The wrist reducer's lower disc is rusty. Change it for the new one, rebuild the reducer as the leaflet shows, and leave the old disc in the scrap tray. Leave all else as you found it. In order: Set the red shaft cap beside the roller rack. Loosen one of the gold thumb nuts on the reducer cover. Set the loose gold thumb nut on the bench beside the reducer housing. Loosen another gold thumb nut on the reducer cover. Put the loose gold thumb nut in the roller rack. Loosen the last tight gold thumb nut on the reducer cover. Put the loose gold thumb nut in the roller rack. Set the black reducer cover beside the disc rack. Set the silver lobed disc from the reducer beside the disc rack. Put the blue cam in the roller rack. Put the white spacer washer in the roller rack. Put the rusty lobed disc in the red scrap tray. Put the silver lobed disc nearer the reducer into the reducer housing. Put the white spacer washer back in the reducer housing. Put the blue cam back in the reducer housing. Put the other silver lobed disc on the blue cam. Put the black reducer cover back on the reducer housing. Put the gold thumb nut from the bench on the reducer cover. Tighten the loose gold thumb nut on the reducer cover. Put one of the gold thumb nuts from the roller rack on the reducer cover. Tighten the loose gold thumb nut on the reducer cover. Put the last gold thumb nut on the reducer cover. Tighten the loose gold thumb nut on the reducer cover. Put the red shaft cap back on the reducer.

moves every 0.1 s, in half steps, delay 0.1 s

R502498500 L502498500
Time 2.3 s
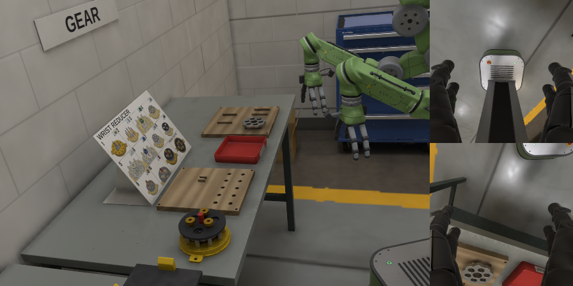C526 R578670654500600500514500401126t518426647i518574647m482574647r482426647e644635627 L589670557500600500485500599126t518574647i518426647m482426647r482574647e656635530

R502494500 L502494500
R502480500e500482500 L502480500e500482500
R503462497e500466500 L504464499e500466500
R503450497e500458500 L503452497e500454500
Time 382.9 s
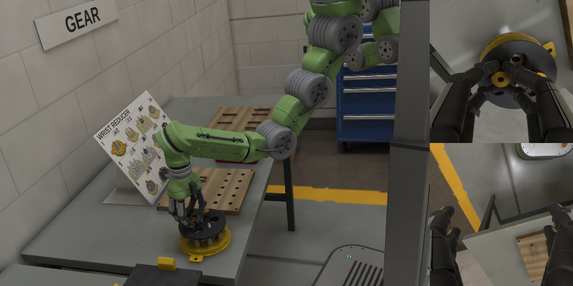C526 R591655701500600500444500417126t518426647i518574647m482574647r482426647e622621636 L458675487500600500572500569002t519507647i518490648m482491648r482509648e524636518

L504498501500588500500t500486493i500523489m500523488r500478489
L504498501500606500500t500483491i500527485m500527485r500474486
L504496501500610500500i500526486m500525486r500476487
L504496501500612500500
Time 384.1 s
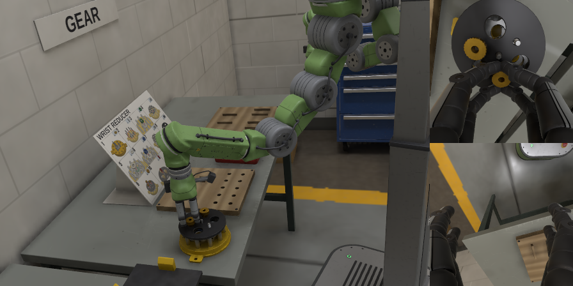C526 R591655701500600500444500417126t518426647i518574647m482574647r482426647e622621636 L457675487500600500490500401000t519504645i518493646m482494646r482505646e524634518

L506496502499610502500
L503496503499610502500
L504496501500612500500
L504496501500612500500
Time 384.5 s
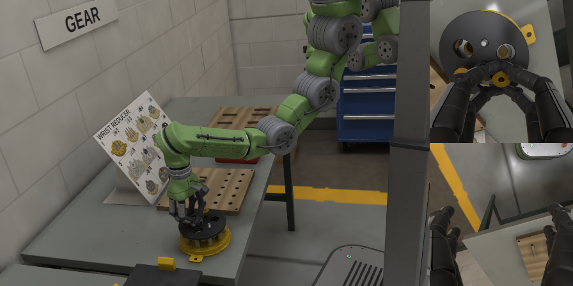C526 R591655701500600500444500417126t518426647i518574647m482574647r482426647e622621636 L457675487500600500426500433000t519504645i518493646m482495646r482506646e525633519

Re500498500 L504496501499610502500e501500502
L502494501499610502500m500520488
L502496501500612500500
L502496501500612500500t498489494
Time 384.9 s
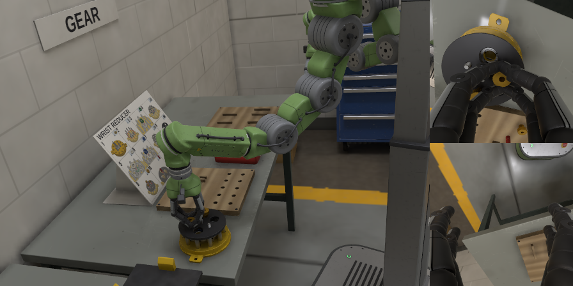C526 R591655701500600500444500417126t518426647i518574647m482574647r482426647e622620636 L458675487501600500402500522000t520500643i518493647m482499644r482507646e525631519

L502494501499612502500
L501496502499612502500
L501496502499612502500
L501498504500612500500i500529484m500517490
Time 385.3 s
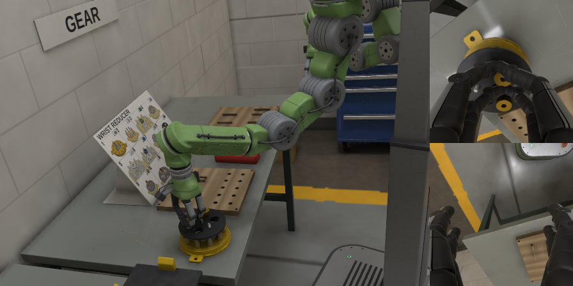C526 R591655701500600500444500417126t518426647i518574647m482574647r482426647e622620636 L458675487500600500451500587000t520498643i518490648m482501643r482508647e526629519

L501498502500604500500
L501498502500564500500r500473485
L503498503500524500500
hold
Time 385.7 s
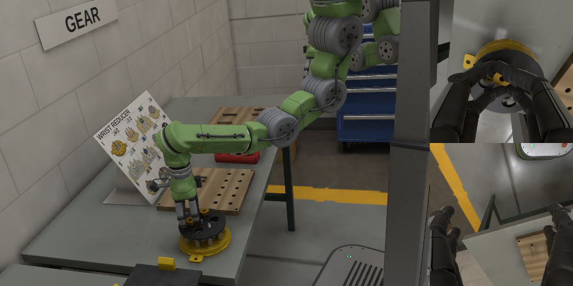C526 R591655701500600500444500417126t518426647i518574647m482574647r482426647e622620636 L458675487500600500499500600000t521496642i518489648m482502643r482510648e526627519

hold
Lt499494497r500471484
L502498507t499500499i500522489m500508495r500478489
L502496507t499511503i500507495m500494501r500493495e499490502
L502496507t499518504i500496498m500484503r500504498e500488500
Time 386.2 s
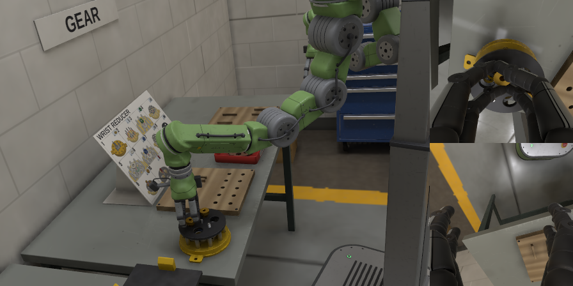C526 R591655701500600500444500417126t518426647i518574647m482574647r482426647e622620636 L458675487500600500499500600000t521497642i518489648m482501643r482510648e526627519

L503494505t499516504i500494499m500484503r500506499e498492499
L502492501t499513503i500494499m500485503r500506500e498496499
Re500502500 L502490499t498505501m500488502e499492498
L502490499i500499500m500494501
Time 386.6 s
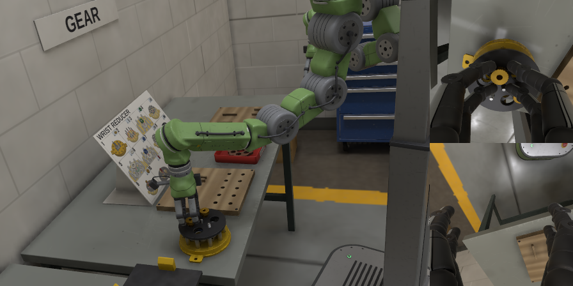C526 R591655701500600500444500417126t518426647i518574647m482574647r482426647e622620636 L457674488500600500500500600016t520516646i518484646m482485646r482515647e526625520

L504492499t499499500m500499501
Lm500502500
hold
hold
L500484508500488500500
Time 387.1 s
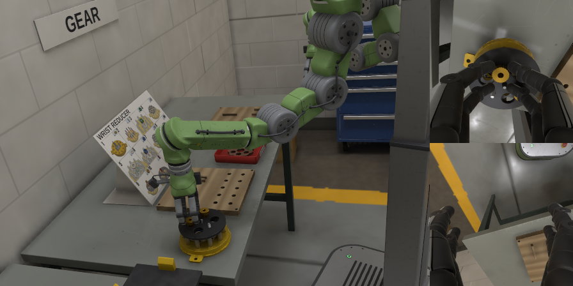C526 R591655701500600500444500417126t518426647i518574647m482574647r482426647e622620636 L458673487500600500499500600016t518516646i518484646m482483647r482516647e526624520

L495472519502472501500
L490472539500442500500
L485478558500416500500
L480488567500406500500
